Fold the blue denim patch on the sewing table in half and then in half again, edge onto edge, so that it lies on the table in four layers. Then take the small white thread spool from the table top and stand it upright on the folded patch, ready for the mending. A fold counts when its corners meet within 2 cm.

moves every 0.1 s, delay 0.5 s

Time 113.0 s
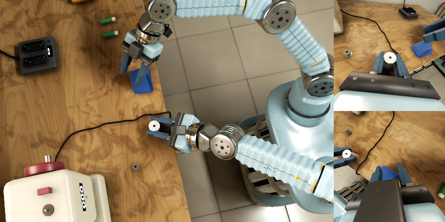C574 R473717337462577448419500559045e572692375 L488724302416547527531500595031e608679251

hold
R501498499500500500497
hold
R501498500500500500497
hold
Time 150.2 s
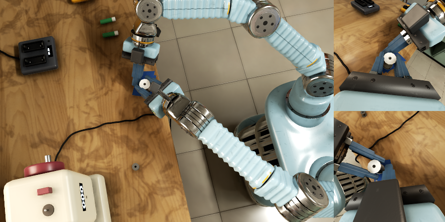C574 R476726335481574436404500528000e565701376 L481722334440553560570499571031e581703252

R501497500
R501494500
R500489502
R500485504
R500484510500502500500
R501484515500504500500
R501485523500506500500
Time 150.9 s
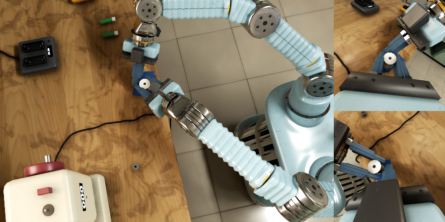C574 R476726335481574436404500528000e565701376 L481722334440553560570499571031e581703252

R502487528500507500500
R503490531500506500500
R505493531500506500500
R504496526501504500500
R504498520501503500500
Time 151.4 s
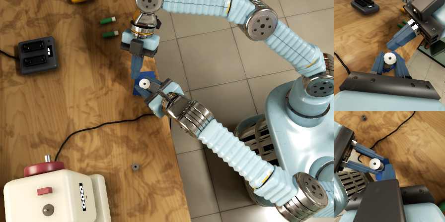C574 R476720339480574436405500530000e563702375 L481721334440553560570499571031e581703252

R503499511
R502499504500501501500
hold
hold
hold
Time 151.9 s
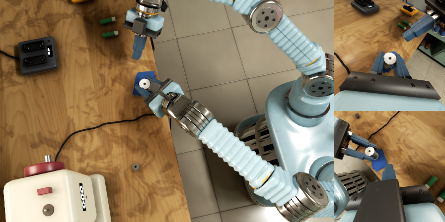C574 R477717353474575439408500539000e567700380 L481721334440553560570499571031e581703252

L501499499500495500500
L501499499500490500500
L501498499500484500500
L500499498499481500500
L500498497499479501500
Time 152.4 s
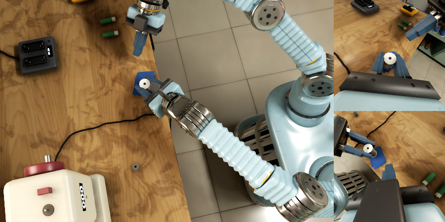C574 R477717355473574439408499540000e568700382 L481721334440553560570499571031e581703252

L500498497500478500500
L500497496500478500500
L500498496500478500500
L500498496500478501500
L500498497500480501500
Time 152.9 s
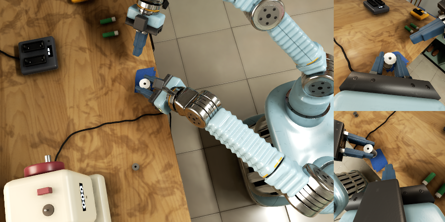C574 R477717355473574439408500540000e568700382 L481722334429554546555500584031e585697257

L500498497500483500500
L501497498500487500500
L501498498500492500500
hold
hold
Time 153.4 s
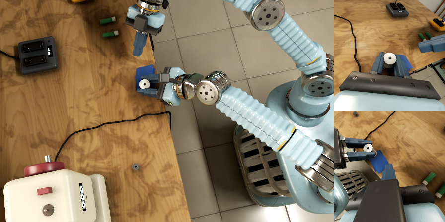C574 R477717355473574439408500540000e568700381 L480722332419553523526499596031e592692270

hold
L501494500
R502498499 L501489500
R501498493500499500500 L502484499500505501500
R501498487500497500500 L502482498499512501500
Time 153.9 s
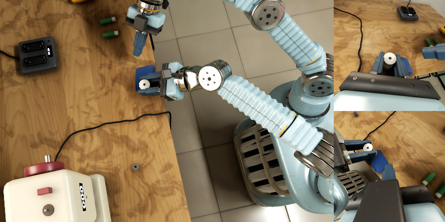C574 R477717355473574439408500540000e568700381 L480722331416553507508499600031e594694278

R500500478500495500500 L502480496500518500500
R500501474500494500500 L502482497500522500500
R500504472500494499500 L502486496500524500500
R500505473500493499500 L502490497500524500500
R500505478500494500500 L502494498501523500500
R500504483500495500500 L502496499501520500500
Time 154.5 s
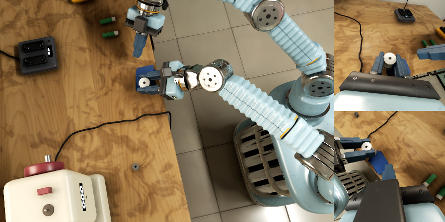C574 R477717353474574439408500539000e567700381 L480717331416553512514500599031e593693276

L502497499501513501500
hold
L502499501500502500500
hold
R501499499 L501499499
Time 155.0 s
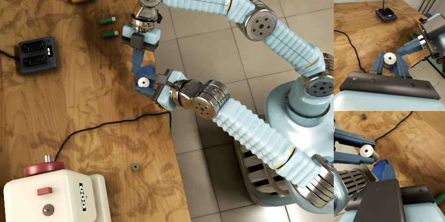C574 R476719341481575436404501529000e562703375 L481712330426554540548500588031e589694260

hold
hold
hold
R502498500
hold
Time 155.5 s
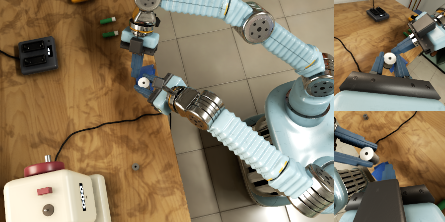C574 R476720339482575436404501527000e561704373 L481712331431553549558500581031e586696256

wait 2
R501504498499500501500
R501509497
R501512497
R501511497
R501508499
R501505499
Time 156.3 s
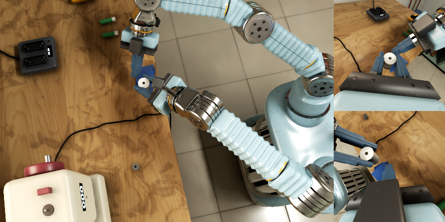C574 R476720339482575436404501527000e561704373 L481712330431553549558500581031e586696256

R501502499
R500501498
R498499498500502500500
R496499497500504500500
R495498496500505501500
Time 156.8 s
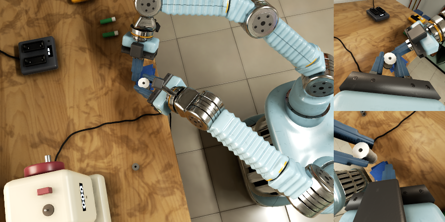C574 R476725338482574435404500527000e564702377 L481712330431553549558500581031e586696256

R496498496501505501500
R497498497
R499498498500502500500
hold
hold
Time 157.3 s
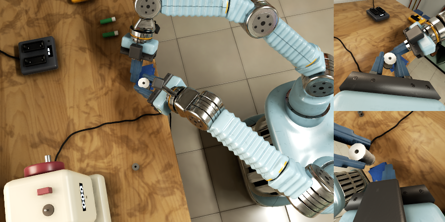C574 R474726338480574436405500530000e564702377 L481712330431553549558500581031e586696256

hold
R501499499
R501497499
R502492500501500500500
R504490501501498499500
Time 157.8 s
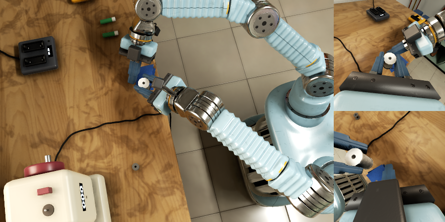C574 R473726337477574437406500534000e565701376 L481712330431553549558500581031e586696256

R507490503501494500500
R509496504500491500500
R509499504500491500500
R507503503500493500500
R505505501500496500500
R503504500
R502504500
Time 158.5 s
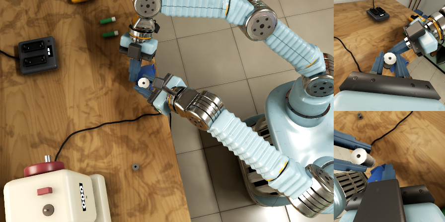C574 R474724338480575436405500530000e563703375 L481712330431553549558500581031e586696256

R501502499
hold
hold
hold
hold
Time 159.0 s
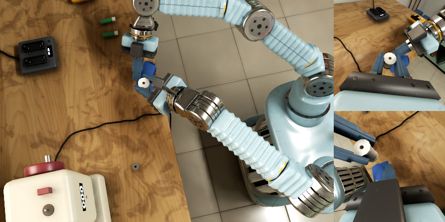C574 R476726339485574435402500522000e562704376 L481712330431553549558500581031e586696256

L503497490
L505496480
L507495467e511489475
L509495463
L508495465
L506496473
L504497485
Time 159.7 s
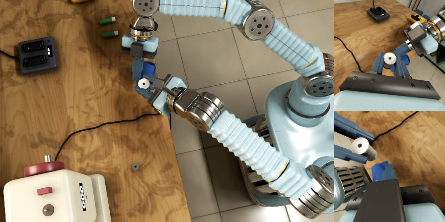C574 R476726339485574435402500522000e562704376 L481712329431553549558500581031e586696256

hold
hold
hold
R502497500
R502495500
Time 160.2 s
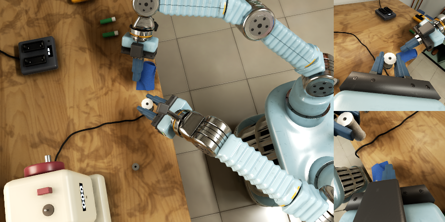C574 R476726339485574435403500522000e562704376 L484710314431553549558500581031e591691244

R500491499501502500500
R499488499500504500500 L501498499
R498484499500508500500 L501498499501500500500
R498483500500511500500
R499482499500512500500
R499484499500511501500
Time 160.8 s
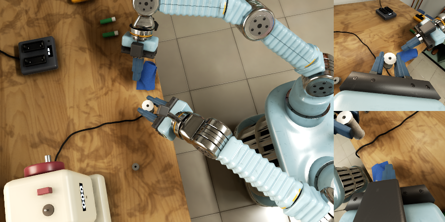C574 R476726339485574435403500522000e562704376 L484710314431553549558500581031e592691243

R500489499500507501500
hold
R501498499500501500500
hold
hold
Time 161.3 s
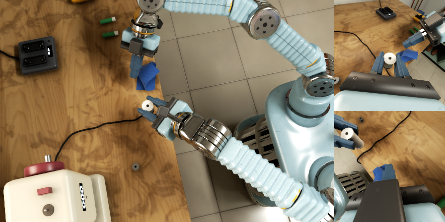C574 R475719339476574438407500536000e565701375 L484710314431553550558499581031e592691242

hold
hold
R506500501500497500500
R511502503500494500500
R513505503500492500500
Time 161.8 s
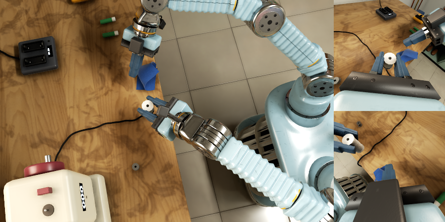C574 R475717339473574439409500541000e567698376 L484710314431553550558499581031e592691242

R511507501500492500500
R507509499500493500500
R504509499500494500500
R501508499
R499507499
R499505499
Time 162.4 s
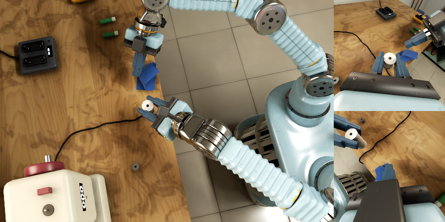C574 R477719340476574437406500535000e568698377 L484710314431553550558499581031e592691242

R499505500
R499503500
R499503500
R500502499
R501502499
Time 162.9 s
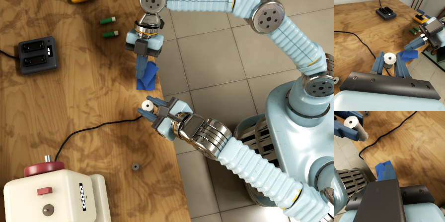C574 R479723340482574436404500528000e567699379 L484710314431553550558499581031e592691242

hold
hold
hold
hold
hold
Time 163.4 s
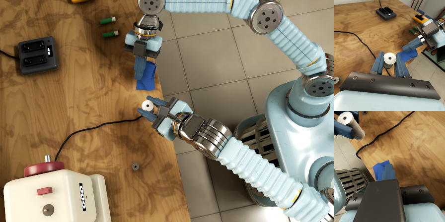C574 R478725340481574435404500528000e567700379 L484710314431553550558499581031e592691242

R501496500
R501492500
R500487499501501500500
R500483499
R501480500500502500500
R503479503500502500500
R506480508
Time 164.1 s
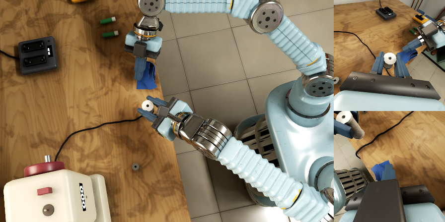C574 R478726340481574436404500528000e567700379 L484710314431553550558499581031e592691242

R508484516500499500500
R510490524500495500500
R512494529500492500500
R512499529500490500500
R512502526500491500500
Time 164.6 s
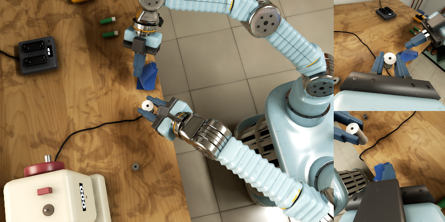C574 R478719340480575436405500530000e565700376 L484710314431553550558499581031e592691242

R509505518500493500500e484521495
R507505512e489514496
R504503505500498500500e493511496
hold
R503499499
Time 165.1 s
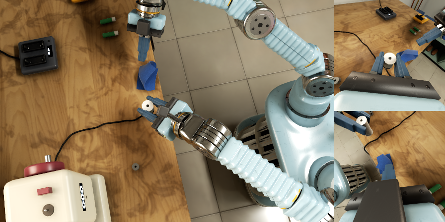C574 R481714350484575435403500524000e562705376 L484710314431553550558499581031e592691242

hold
hold
hold
R500501498500502500500e517483517
R501504496500505500500e532468529
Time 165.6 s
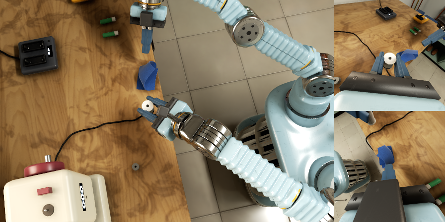C574 R484716357489574434401500516000e557711375 L484710314431553550558499581031e592691242

R503506495501508501500e536465530
R502508493501507501500e527477518
R501509492500505501500e516487509
R501509491500503500500e509492504
R502507491
R502505490
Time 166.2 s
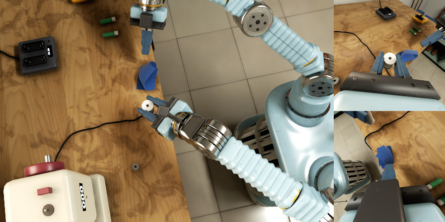C574 R483717356488574434402500518000e562706380 L484710314431553550558499581031e592691242

R503504490
R503503491
R503502492
R502500494
R502499496
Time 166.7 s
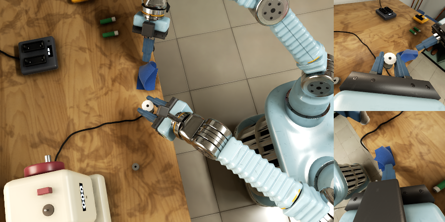C574 R484722352483575436403500526000e571698385 L484710314431553550558499581031e592691242

hold
hold
hold
hold
hold
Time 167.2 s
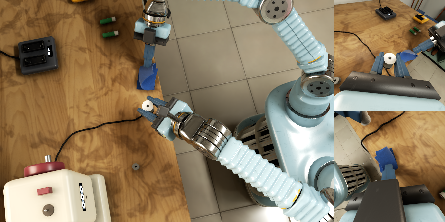C574 R484724349483575436403500526000e573697385 L484710314431553550558499581031e592691242

R501499498
R501500496499500500500
R502501495
R502501495
R503500494
R502500494
R502499496
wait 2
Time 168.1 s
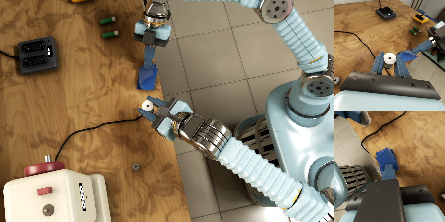C574 R484725348483574435403500526000e573696385 L484710314431553550558499581031e592691242

hold
R502498498500500501500 L501499509500503500500
L501499520500507500500
R501499498 L501500533500511500500
R501500498 L501500539500513500500e474525518
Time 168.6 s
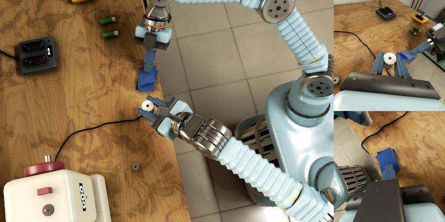C574 R485726346483574435403500526000e574696385 L484710314431553550558499581031e592691242

R501500498 L501501544500514500500e473528525
R501500499 L501501543500513500500
L501500535500511500500
L501499524500508501500
L501498511
L502498505
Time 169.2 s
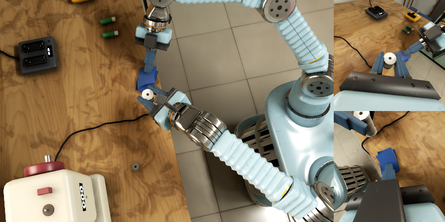C574 R485726346482574435403500526000e574695385 L484711322436553556566499576031e586697247

L501498500
R501498499
hold
hold
hold
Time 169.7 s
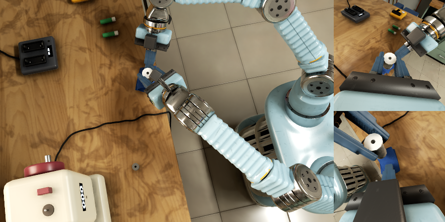C574 R485726345482574435403500526000e575695385 L484712339448554566578500562031e579705258

R501498499
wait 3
L502502501
R501498499 L503506502501501500500
L503509502
L503510501
L503509501500500500500
L502508500
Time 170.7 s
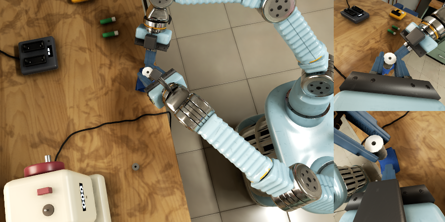C574 R485726345483574435403500526000e574695385 L484711339447553566578500562031e579705258

L501507499
L501507498
L500505497
L500504497
L500503498
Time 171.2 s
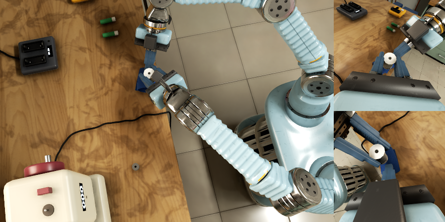C574 R485726345483574435403500526000e574695385 L485716340448553567579499562031e579706256

L501503498
L501501498
hold
L501498499
hold
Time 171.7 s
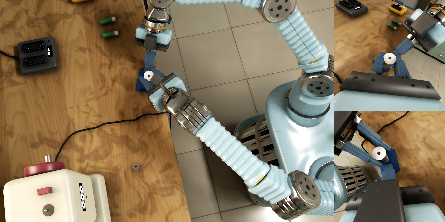C574 R485726345482574435403500526000e574695385 L485720339448553567579499562031e578706254

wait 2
L501499499
L500500499
hold
L500500499
L501500499
hold
L501500500
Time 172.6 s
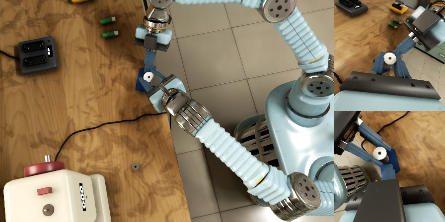C574 R485726345482574435403500526000e574695385 L484721339448553567579499562031e578706253

L501500500
hold
L501498499
hold
hold
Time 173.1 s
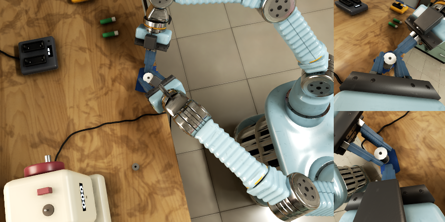C574 R485726345482574435403500526000e574695385 L484722339448553567579499562031e578707253

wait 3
R501496501
R502494502
R502491504
R503488506
R504485511
R505484515501500500540
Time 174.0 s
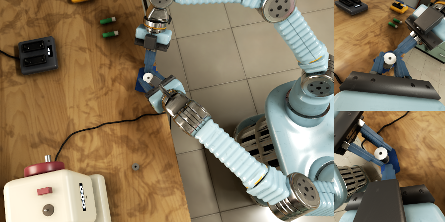C574 R485726345482574435403500526000e574695385 L484722339448553567579499562031e578707253

R505484521501500500540
R505486523500500499540
R505489521500500499540
R505492516500500500535
R504495509
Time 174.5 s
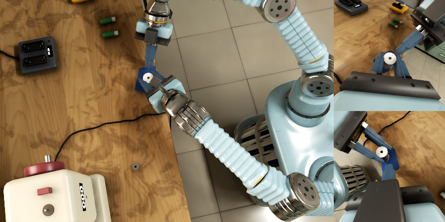C574 R485723348482574435403500526000e574695385 L484722339448553567579499562031e578707253

hold
hold
hold
L502499500500500500506
hold
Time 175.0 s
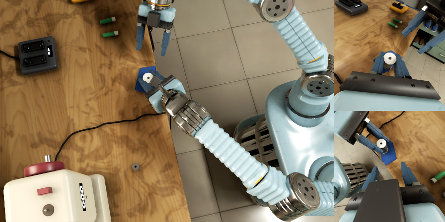C574 R488717358483574436403500526069e574696386 L484722339448553567579499562031e578707253

hold
hold
hold
hold
R499499498500500500460
R497500497500500500460 L501498499
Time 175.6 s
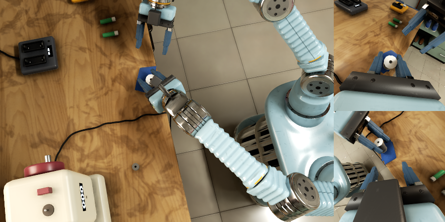C574 R488717358483574436403500526070e574696387 L484722339448553567579499562037e578707253

R496500495500501500460
R496500494500502500460
R496499493500501500464
R495500491500501500500
R491503485500501500500
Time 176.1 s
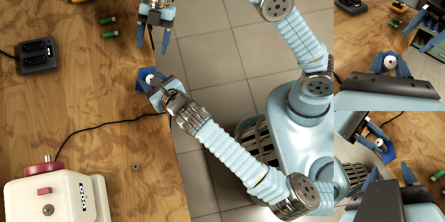C574 R487717358483574436403500526057e574696387 L484722339448553567579499562037e578707253

R488505478500502500500
R487508471500503500500
R489508468
R494508475
R497508485
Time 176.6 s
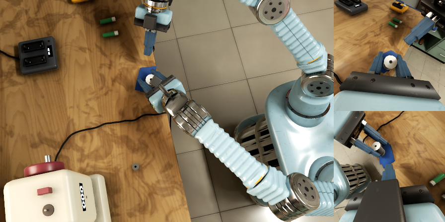C574 R485718355482574436404500527000e572698385 L484722339448553567579499562037e578707253

R498506492
R498505493
R498504493
R499504494
R499502496
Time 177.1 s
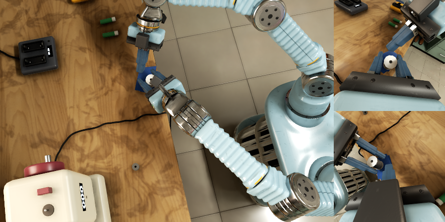C574 R479722344480575436405500530000e568699380 L484722339448553567579499562037e578707253

R499502497
R500501498
R501501499
hold
hold
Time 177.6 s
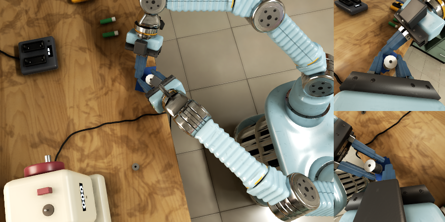C574 R478725341480574436405500530000e568699380 L484722339448553567579499562037e578707253

hold
hold
R501499499500501500500
R501498499
R501497499
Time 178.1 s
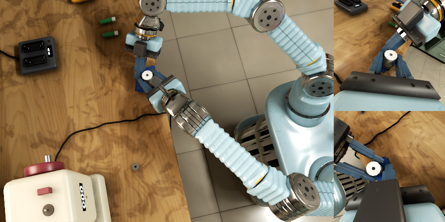C574 R477726340480574436405500530000e568699380 L484722339448553567579499562037e578707253

hold
hold
hold
hold
hold
L501498499500500500497
